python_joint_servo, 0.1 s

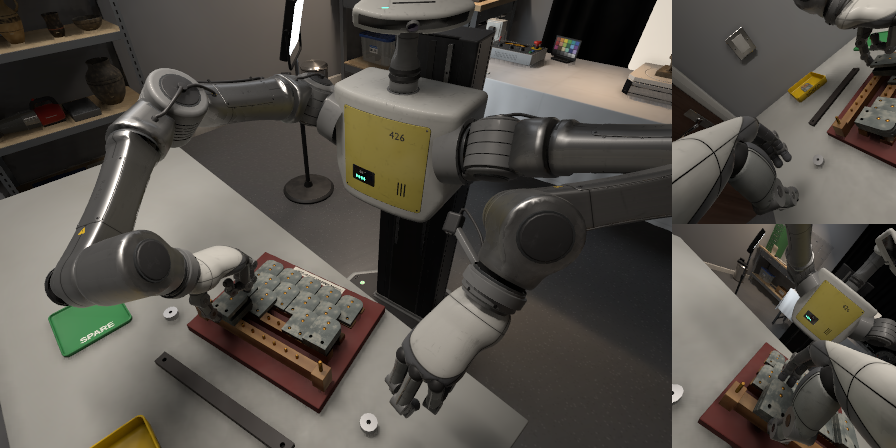R joints 108 25 -112 55 -29 109 33, 571 -9 84, -7 -1 -100, -99 -14 7, 52, tips 13 16 134, 25 85 135, 7 85 135, -11 45 62. L joints 128 101 -122 139 78 -51 53, 527 330 127, 0 0 -100, -97 23 0, 35, tips 14 -25 134, 25 -76 135, 7 -77 135, -11 -43 71. Torso joints 555. Base. Camera 772 408 589, -58 -50 -64, -63 78 -4
right.servo_j([1.891, 0.431, -1.952, 0.958, -0.512, 1.898, 0.574])
right.gripper.move(0.052)
right.move_thumb(0.013, 0.016, 0.134)
right.move_index(0.025, 0.085, 0.135)
right.move_middle(0.007, 0.085, 0.135)
right.move_ring(-0.011, 0.045, 0.062)
left.servo_j([2.238, 1.760, -2.131, 2.420, 1.355, -0.885, 0.929])
left.gripper.move(0.035)
left.move_thumb(0.014, -0.025, 0.134)
left.move_index(0.025, -0.076, 0.135)
left.move_middle(0.007, -0.077, 0.135)
left.move_ring(-0.011, -0.043, 0.071)
torso.move(0.555)
base.move(0.000, 0.000, 0.000)

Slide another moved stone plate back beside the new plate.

right.servo_j([1.892, 0.428, -1.951, 0.950, -0.511, 1.904, 0.573])
right.gripper.move(0.038)
right.move_thumb(0.013, 0.024, 0.133)
right.move_index(0.026, 0.081, 0.135)
right.move_middle(0.007, 0.081, 0.135)
left.gripper.move(0.036)
left.move_thumb(0.015, -0.025, 0.134)
